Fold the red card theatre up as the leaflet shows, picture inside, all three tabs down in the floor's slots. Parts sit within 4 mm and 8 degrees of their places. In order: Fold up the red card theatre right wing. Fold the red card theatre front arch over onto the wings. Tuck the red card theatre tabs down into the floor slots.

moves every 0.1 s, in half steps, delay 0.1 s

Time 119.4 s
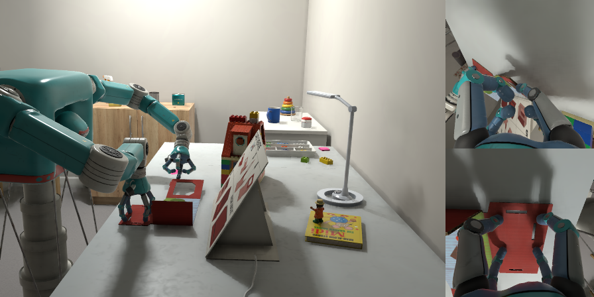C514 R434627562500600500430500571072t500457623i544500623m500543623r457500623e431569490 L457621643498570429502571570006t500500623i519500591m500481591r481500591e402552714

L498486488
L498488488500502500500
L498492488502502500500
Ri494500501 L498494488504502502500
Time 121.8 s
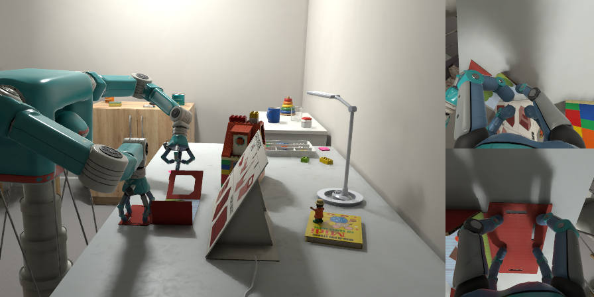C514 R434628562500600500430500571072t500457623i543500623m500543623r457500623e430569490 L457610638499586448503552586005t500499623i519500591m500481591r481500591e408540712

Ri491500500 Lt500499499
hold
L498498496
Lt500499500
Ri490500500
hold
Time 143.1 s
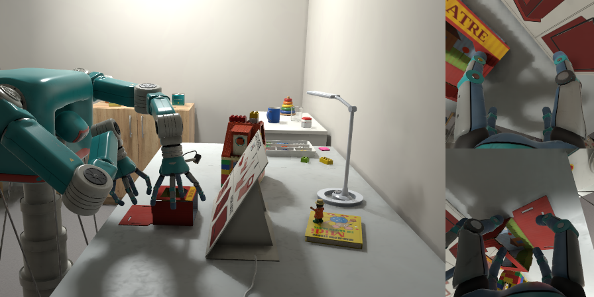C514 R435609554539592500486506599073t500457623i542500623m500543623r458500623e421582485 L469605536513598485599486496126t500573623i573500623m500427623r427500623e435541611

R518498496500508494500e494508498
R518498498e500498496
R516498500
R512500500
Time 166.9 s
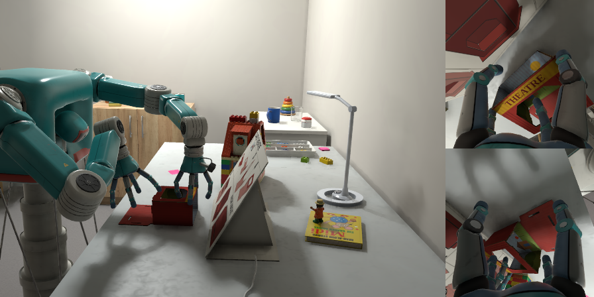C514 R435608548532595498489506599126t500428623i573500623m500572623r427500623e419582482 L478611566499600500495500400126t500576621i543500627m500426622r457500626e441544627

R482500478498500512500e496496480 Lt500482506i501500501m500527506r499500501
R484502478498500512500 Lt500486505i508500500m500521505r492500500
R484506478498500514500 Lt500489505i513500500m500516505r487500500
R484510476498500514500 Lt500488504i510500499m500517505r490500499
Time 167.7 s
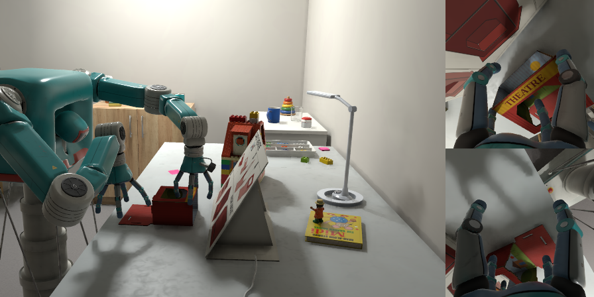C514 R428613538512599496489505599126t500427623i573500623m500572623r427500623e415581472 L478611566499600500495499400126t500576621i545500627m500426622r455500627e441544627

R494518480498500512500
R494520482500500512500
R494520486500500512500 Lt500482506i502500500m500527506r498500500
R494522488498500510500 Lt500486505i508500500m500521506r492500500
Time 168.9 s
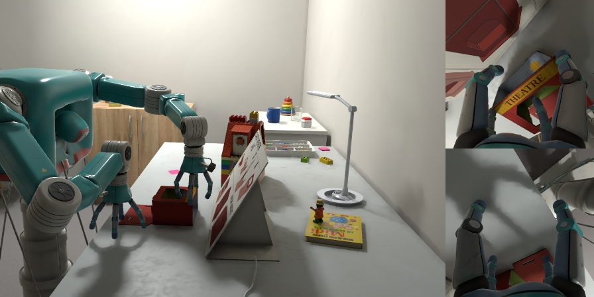C514 R426624533500600495488505599126t500427623i573500623m500572623r427500623e409583466 L478611566499600500495499400126t500576621i543500626m500426622r457500627e441544627

Lt500485505i506500500m500523505r494500500
R500498500 Lt500490504i514500500m500516505r486500500
R500500500 Lt500491503i516500499m500512504r484500499
R500504500 Lt500487505i506500500m500519505r494500500
R500506500 Lt500481506i491500500m500528506r509500500
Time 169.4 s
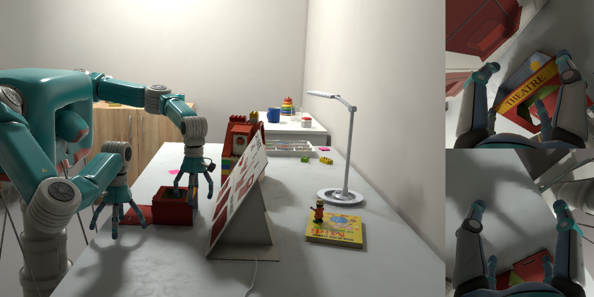C514 R427625533500600495488505599126t500427623i573500623m500572623r427500623e409583466 L478611566499600500495499400126t500577621i555500626m500426622r445500626e441544627

R500504500 Lt500480506i487500500m500529506r514500500
R498502500 Lt500479506i488500500
R498502500 Lt500480506m500529506r506500500
hold
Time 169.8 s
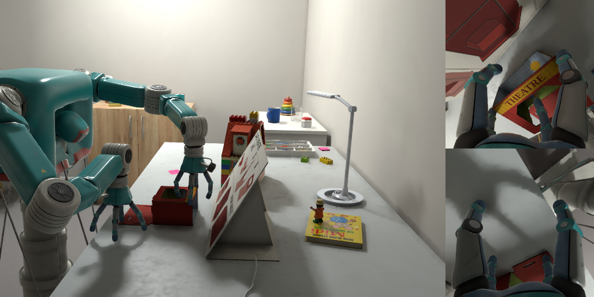C514 R426626533500600495488505599126t500427623i573500623m500572623r427500623e409583466 L478611566499600500495500400126t500576621i544500626m500427622r457500626e441544627

Lt500482506i502500501m500527506r498500501
Lt500486505i509500500m500520505r491500500
Lt500489505i513500500m500516505r487500500
R498500500 Lt500489504i512500499m500515504r488500499
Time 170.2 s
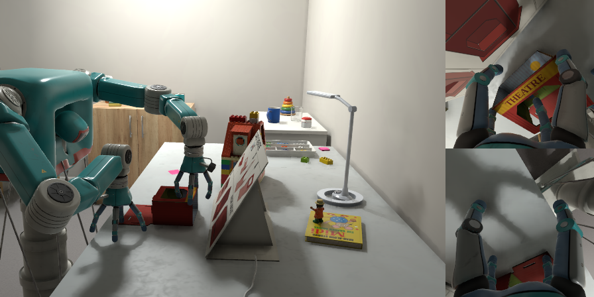C514 R427626533500600495488505599126t500427623i573500623m500572623r427500623e409583466 L478611566499600500495499400126t500577621i549500627m500427622r451500627e441544627

R498504500 Lt500483506i499500500m500523506r501500500
R500506500 Lt500479506i490500500m500528506r510500500
R500508500 Li488500500m500529506r512500500
R498510500
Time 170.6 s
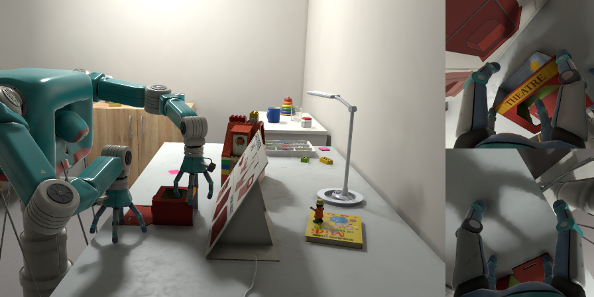C514 R427627533500600496488504599126t500427623i573500623m500573623r427500623e408584466 L478611566499600499495499400126t500577621i546500627m500427622r454500627e441544627

hold
hold
R498506500 Lt500483505i503500500m500525506r497500500
Lt500487505i510500500m500519505r490500500
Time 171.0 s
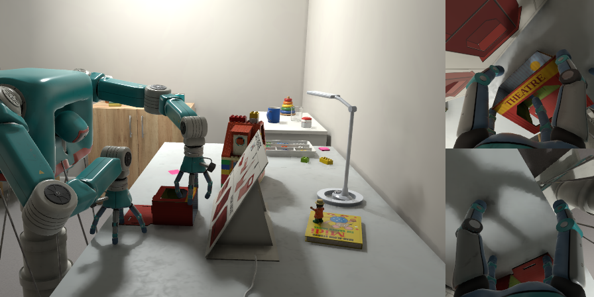C514 R427628533500600497488503599126t500427623i573500623m500573623r427500623e407584465 L478611566499600499495499400126t500577621i543500627m500427622r458500627e441544627

R498506500 Lt500490504i514500499m500515504r486500499
Lt500488505i510500500m500516505r490500500
Rm500499501 Lt500482506i497500500m500524506r503500500
Lt500479506i489500500m500528506r511500500
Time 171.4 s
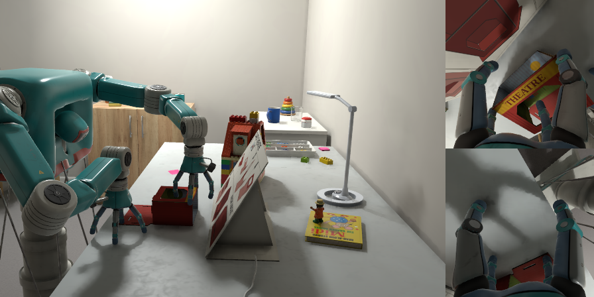C514 R427628533500600497488503599126t500427623i573500623m500573623r427500623e407584465 L478611566499600500495500400126t500577621i554500627m500427622r447500627e441544627

Lt500479506m500529506
Lt500480506i493500500
R498508500 L498500500500500500500
L498498500498500500500
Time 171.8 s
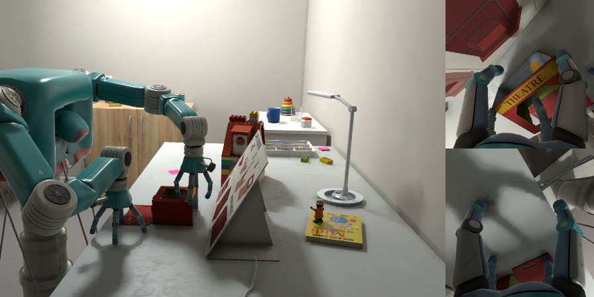C514 R427628533500600498488502599126t500427623i573500623m500573623r427500623e407584465 L478611566500600499495499400126t500577621i543500627m500427622r457500626e441544627

L498496500t500484505i505500500m500523505r495500500
L496494500t500488504i511500500m500518505r489500500
L494490502500500498500t500491503i514500499m500514504r486500499
L492486504498500498500t500486505i504500500m500521506r496500500
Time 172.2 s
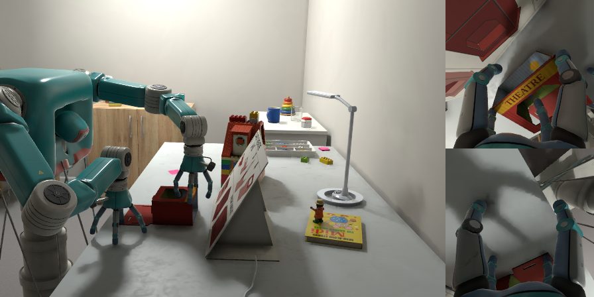C514 R427628533500600498488502599126t500427623i573500623m500574623r427500623e407584465 L477610566500600498495498400126t500577621i551500627m500427622r449500627e442543628

Rm500498501 L488484504t500481506i492500500m500528506r508500500
L486482504t500480506i489500501m500529506r511500501
Rm500497501 L484480504500500498500t500481503i489500499m500524502r511500499
L480480504t500490499i496500498m500509498r504500498
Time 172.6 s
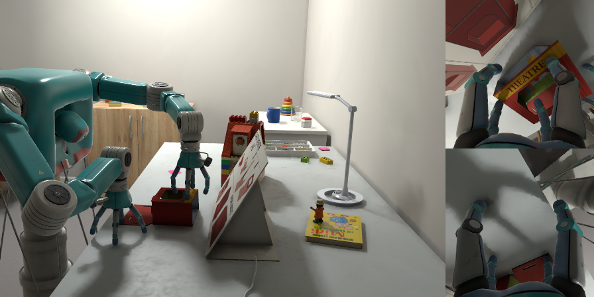C514 R427628533500600498488502599126t500427623i573500623m500575623r427500623e407584465 L475606567501600497495497400092t500558627i544500627m500452628r456500627e443541632

R498508500m500496501 L480480504500500498500t500492499i496500498m500506498r504500498
L478480502t500504497i515500497m500488496r485500497
Rm500495502 L482482502500502498500t500510497i519500498m500483497r481500498
Rm500494502 Lt500511497i518500498
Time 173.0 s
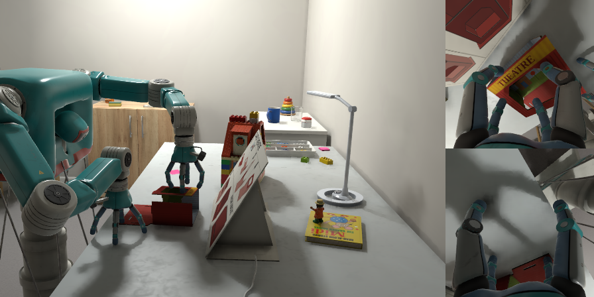C514 R427628533500600498488502599126t500427623i573500623m500575622r427500623e407584465 L471602568503600497494497400093t500556624i550500624m500449625r450500624e443539636

R498508498m500494503 Lt500505499
Rm500493503 L500498500
Lr498500500
hold
Rm500492504
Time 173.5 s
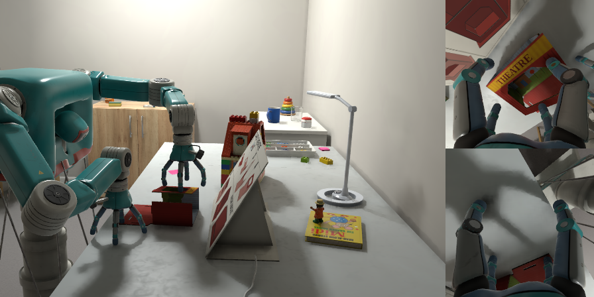C514 R427628533500600498488502599126t500427623i573500623m500575622r427500623e407584465 L470602568503600497494497400108t500561623i560500623m500440623r439500623e443538636

Rm500491504 L498500500
L498502498502500500500
Rm500490504 L500506498504500500500
L500508500506500500500t500499500
Rm500490504 L500508500
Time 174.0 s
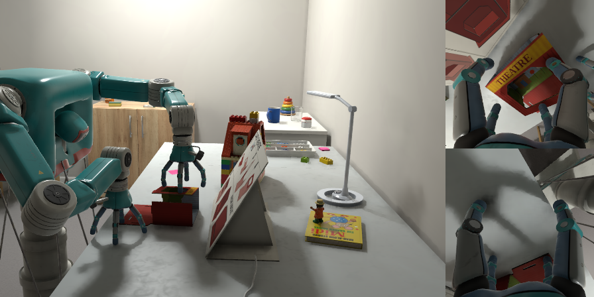C514 R427628533500600498488502599126t500427623i573500623m500575622r427500623e407584465 L470603567503600499494499400108t500561623i560500623m500440623r439500623e443539634

L500508500504500500500
Rm500489504 L500510500504500500500
L500508500
Rm500489504 L500506502
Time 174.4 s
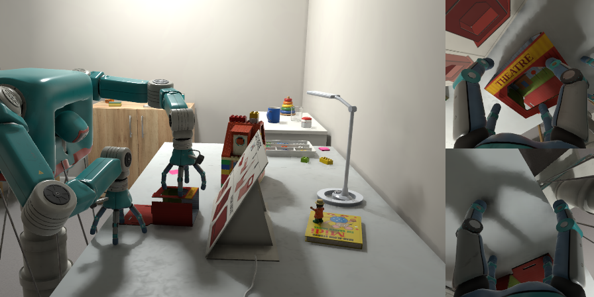C514 R427628533500600498488502599126t500427623i573500623m500574623r427500623e407584465 L470606567503600502494502400107t500560623i560500623m500440623r439500623e443540633

hold
Rm500488504
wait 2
R498500496m500488504
R498490494
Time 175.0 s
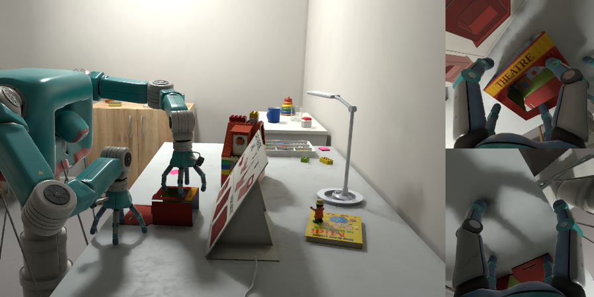C514 R427628533500600498488502599126t500427623i573500623m500574623r427500623e407584465 L471606568503600502494502400107t500560623i560500623m500440623r439500623e443540633

R500480494m500488503
R498474496m500492502
R498482498m500503499 Lt500500501
R498492500m500509497
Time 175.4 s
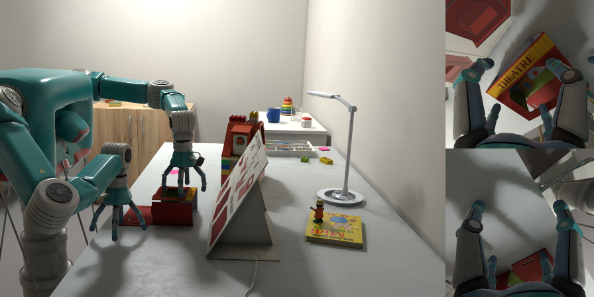C514 R427625532500600496488504599122t500427623i573500623m500562626r427500623e409583465 L471606568503600502494502400107t500560623i560500623m500440623r439500623e443540633

Rm500510497
hold
Rt500505500i496500500m500498499r504500500
R500488496504500498500t500506500i495500500r505500500 Lt500500499
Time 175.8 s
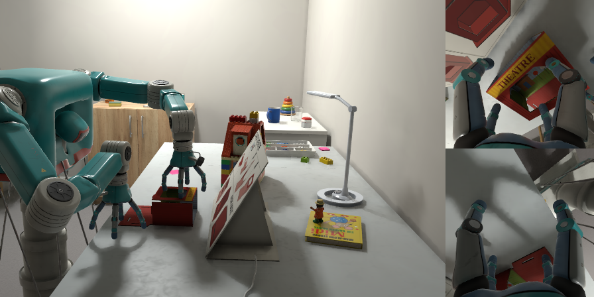C514 R426624532500600495488505599126t500428623i573500623m500572623r427500623e409583466 L471606568503600502494502400107t500561624i560500623m500440623r439500623e443540633

R500480492510500496500i495500500r505500500
R500474488514500496500t500504500i496500500m500496500r504500500
R500472488514500496500t500503500i495500500m500496500r504500500
R504470488516500494500t500503500
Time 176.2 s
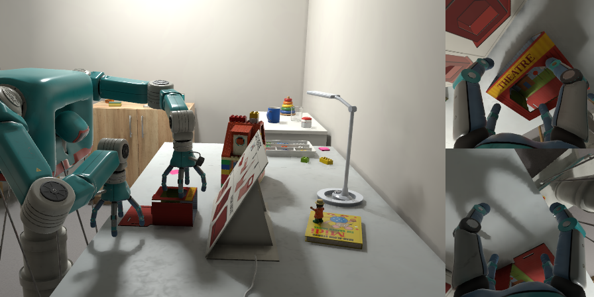C514 R427620530503600503489498599118t500434623i566500623m500566624r434500623e406580460 L471606568503600502494502400107t500561623i560500623m500440623r439500623e443540633

R506470486518500492500t500502501i495500501m500495501r505500501
R510468484520500492500t500510502i483500502m500483502r517500502
R512468484520500492500t500501501i496500501m500497501r504500501
R514468486522500492500t500508501i487500501m500488501r512500501
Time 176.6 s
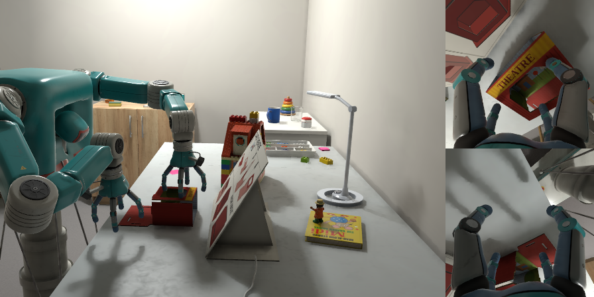C514 R429614528509598516488485598102t500440624i556500625m500556625r443500625e400577452 L471606568503600502494502400108t500561623i560500623m500440623r439500623e443540633

R516470486524500492500t500495498i509500498m500509498r491500498
R518470484524500492500r492500498
R522472484526500490500
R526474486526500490500
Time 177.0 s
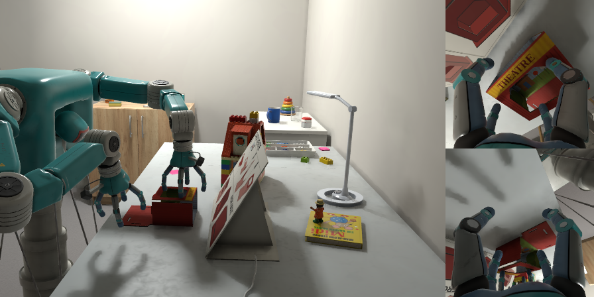C514 R433607525515593533486469594109t500438623i560500624m500560624r440500624e390573444 L471606568503600502494502400108t500561623i560500623m500440623r439500623e443540633

R528476487526500490500 Lt500500501
R530478489528500489500 L498498500
R532480491528500487500
R534480493528500487500e470502489
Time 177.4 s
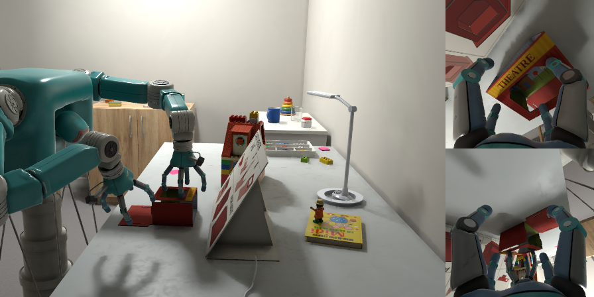C514 R440602522522583551483451586113t500437623i563500623m500563623r437500623e382572440 L471607568503600502494502400108t500561624i560500623m500440623r439500623e443540633

R536480495530500487500
R536482497530500487500
R536486499530500489500 Lt500500499
R536490503528500489500
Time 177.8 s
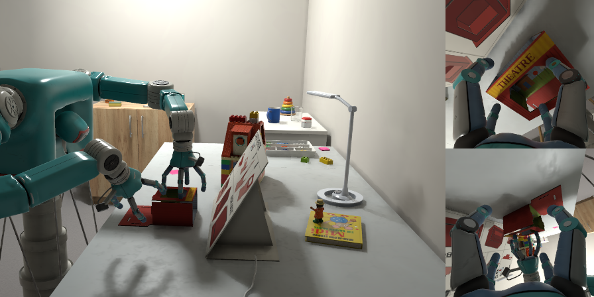C514 R447599522528569566478438575113t500437623i563500623m500563623r437500623e378574439 L471607568503600502494502400108t500561624i560500623m500440623r439500623e443540633

R536492507528500487500
R536492509528502487500
R534492511528502489500
R532494513528500489500
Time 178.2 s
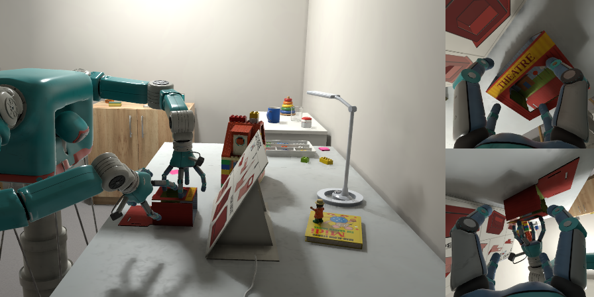C514 R456597524535549580472424558113t500437623i563500623m500563623r437500623e377583445 L471607568503600502494502400108t500561623i560500623m500440623r439500623e443540633

R530496513528500487500 Lt500499500
R528498515526500490500
R524498518526500490500
R522498522524500490500
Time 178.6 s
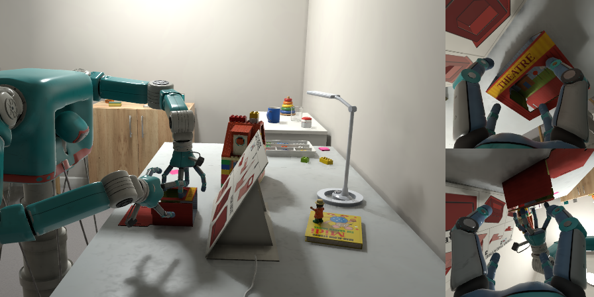C514 R463596527537528588465416542113t500437623i563500623m500563623r437500623e377593453 L471607568503600502494502400108t500561623i560500623m500440623r439500623e443540633

R518500524522500492500 Lt500500501
R516502524518500494500
R516504524512502496500
R512502524
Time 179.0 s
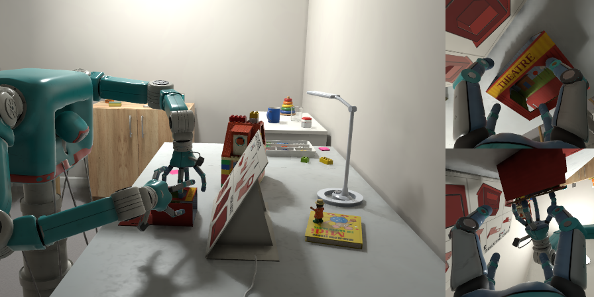C514 R468596532539512591460413529113t500437623i563500623m500563623r437500623e379599462 L471607568503600502494502400108t500561623i560500623m500440623r439500623e443540633

R508500524502500498500
R506500524 Lt500499500
R506500522
R504498520
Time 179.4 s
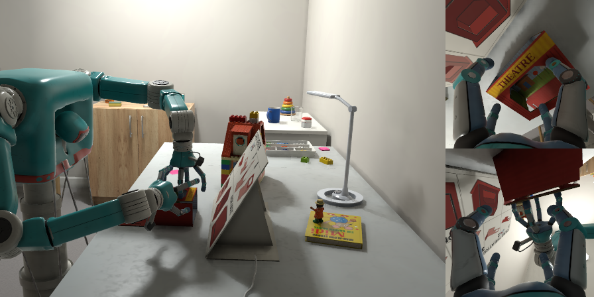C514 R470597537539510592459413527113t500437623i563500623m500563623r437500623e382600465 L471607568503600502494502400108t500561624i560500623m500440623r439500623e443540633

R502500516
R500500510
Lt500500499
hold
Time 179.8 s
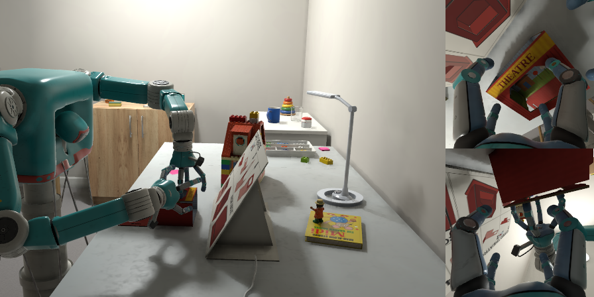C514 R471597540539510591459413527113t500437623i563500623m500563623r437500623e383601466 L471607568503600502494502400107t500560623i560500623m500440623r439500623e443540633

hold
R500498504
R504500510
R506500512
R504500512
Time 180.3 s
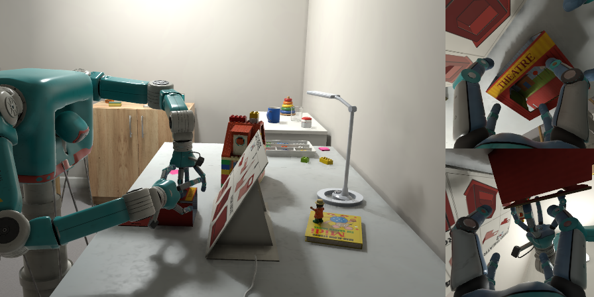C514 R472598541539510591459413527113t500437623i563500623m500563623r437500623e384601467 L471607568503600502494502400107t500560623i560500623m500440623r439500623e443540633

R504502512500498500500 Lt500500501
R504502512502498500500
R502500508
R502500506
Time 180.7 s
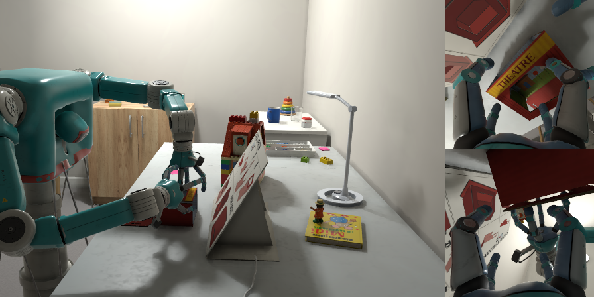C514 R473599544538510592459413526113t500437623i563500623m500563623r437500623e386602469 L471607568503600502494502400108t500561623i560500623m500440623r439500623e443540633

R500500504
R500500502
R498500500
hold
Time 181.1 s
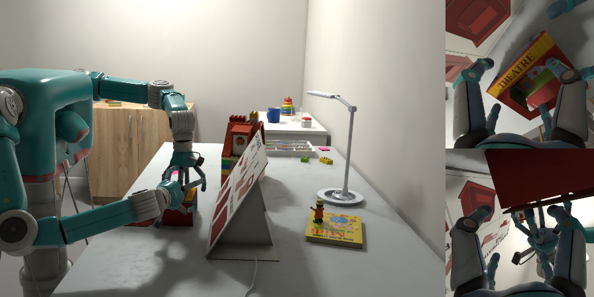C514 R473599544538510592459413526113t500437623i563500623m500563623r437500623e386602469 L471607568503600502494502400108t500561623i560500623m500440623r439500623e443540633

hold
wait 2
R498500500 Lt500500499
hold
R500500500
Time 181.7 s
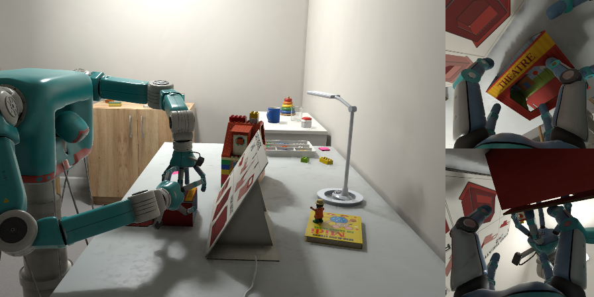C514 R473600544538510592459413526113t500437623i563500623m500563623r437500623e386602469 L471607568503600502494502400108t500561623i560500623m500440623r439500623e443540633

R500500500
R500500500
R498500500
R498502500 Lt500500501
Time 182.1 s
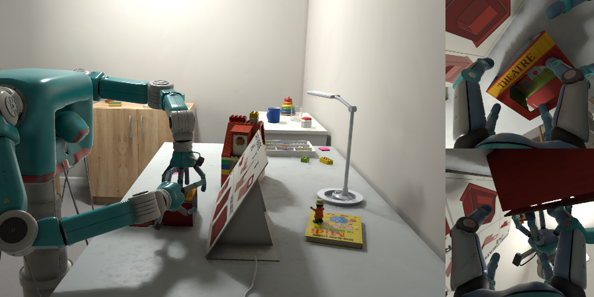C514 R473600544538510592459413526113t500437623i563500623m500563623r437500623e386602470 L471607568503600502494502400108t500561622i560500623m500440623r439500623e443540633

hold
R500502500
hold
R498500500
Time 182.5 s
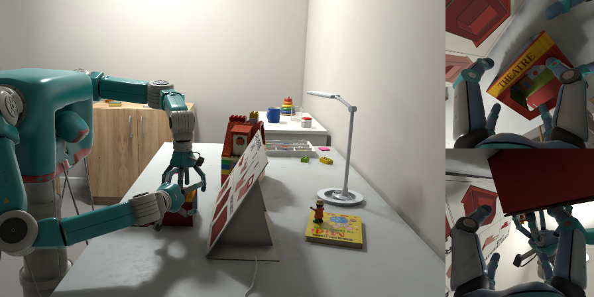C514 R474601544538510592459413526113t500437623i563500623m500563623r437500623e386602470 L471607568503600502494502400108t500561623i560500623m500440623r439500623e443540633

hold
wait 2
L498492504t500508500i509500500m500491500r492500500
L496488508t500516497i517500497m500483497r483500497
Ri501500500 L494488510i517500497m500483497r483500497
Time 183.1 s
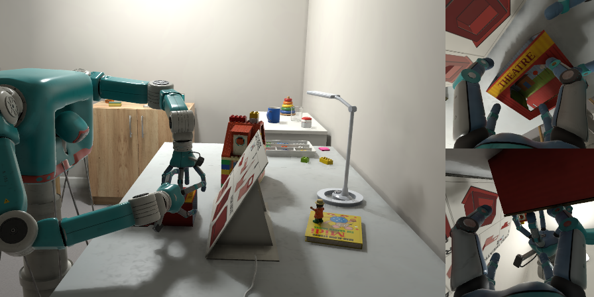C514 R474601544538510592459413526113t500437623i563500623m500563623r437500623e385602470 L471606568503600502494502400116t500565624i564500623m500435623r435500623e443540634

L492488510t500510497i511500497m500489497r489500497
L492486512t500506498
L492486512500496500500t500503499m500499499r499500499
L490486512498492502500
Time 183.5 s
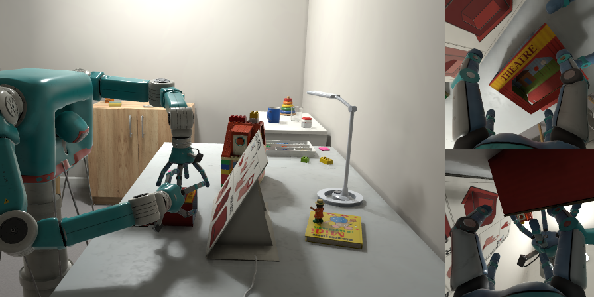C514 R474601544538510592459413526113t500436623i563500623m500563623r437500623e385602470 L469604571503600502494502400126t500579620i578500620m500422620r422500620e444538637

L486486512498490504500
L484486512496488504500
L486486512496486504500
L484486512496484506500
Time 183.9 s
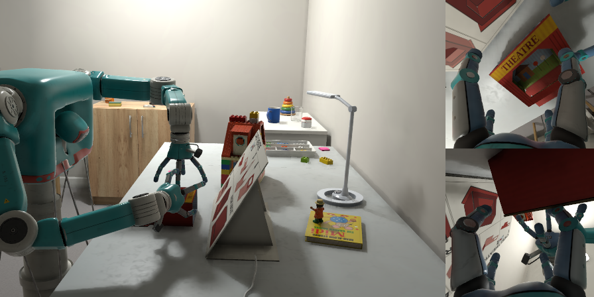C514 R474601544538510592459413526113t500436623i563500623m500563623r437500623e385602470 L467601573501600500502500400126t500579620i578500620m500422620r421500620e444537641

L480486512494484506500
L478486512494482506500
L478486512494480506500
L474486510494480506500
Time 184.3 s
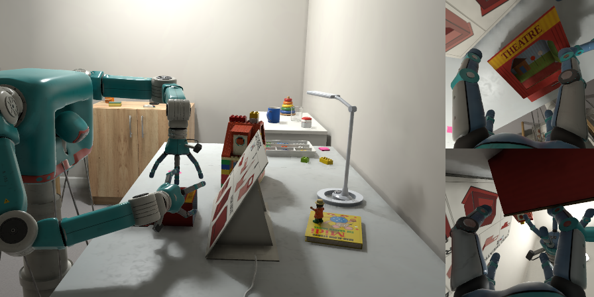C514 R473601544538510592459413526113t500436623i563500623m500563623r437500623e385602470 L463599576496600496516496401126t500579620i578500620m500422620r421500620e444537648

L472486511494480508500
L470486511494478508500
L468488509492476508500
L466488509492476508500
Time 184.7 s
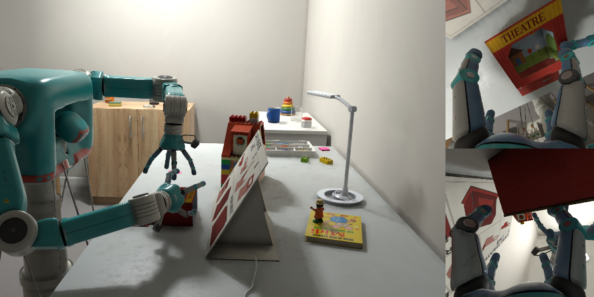C514 R474601544538510592459413526113t500436623i563500623m500563623r437500623e385602470 L457596578492599490532493406126t500579620i578500620m500422620r421500620e444537654

L464490507492476508500
L462492507492476508500
L460492507492476508500
L460494507492474508500
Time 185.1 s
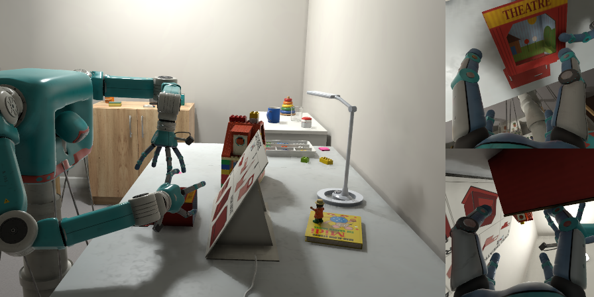C514 R474601544538510592459413526113t500436623i563500623m500563623r437500623e385602470 L450595579489598483548490413126t500579620i578500620m500422620r421500620e443538660

L460496505492474508500
L460498503492474510500
L458498503492474510500
L458500503492474508500
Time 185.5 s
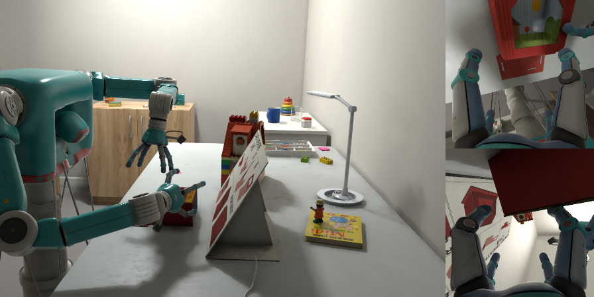C514 R473601544538510592459413526113t500436623i563500623m500563623r437500623e385602470 L440594580486595474567489426126t500579620i578500620m500422620r421500620e441540667

L456504501492474508500
L458508499492474510500
L460508497492474510500
L462510497492474508500
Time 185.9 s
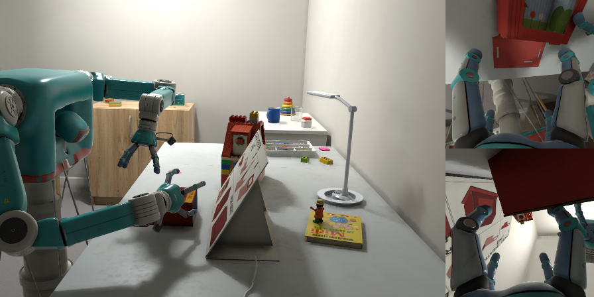C514 R473601544538510592459413526113t500436623i563500623m500563623r437500623e385602470 L431596580486593465581491442126t500579620i578500620m500422620r421500620e439544671

L462510497490474508500
Ri500500499 L462512497492476508500
L462514495492476508500
L464518495492476508500
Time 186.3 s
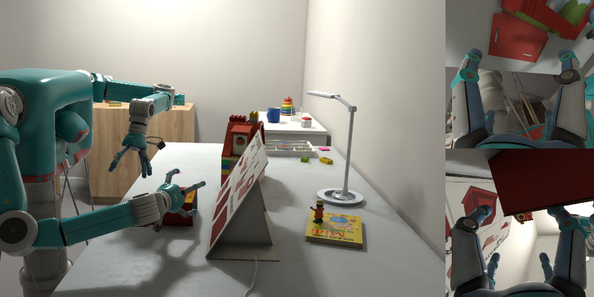C514 R473601544538510592459413526113t500436623i563500623m500563623r437500623e385602470 L423599579488589457591493459126t500579620i578500620m500421620r421500620e437550674

L466520497492476508500
Ri500500501 L468518497494478508500
L470518495494480506500
L474522492494480506500
